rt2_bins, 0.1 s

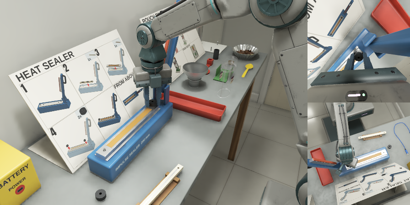R 560 -135 95, 0 0 -100, -69 -73 0, 26. Camera 204 443 544, 43 -71 -55, -85 -52 0

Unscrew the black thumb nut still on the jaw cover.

0 128 127 128 128 128 95 161
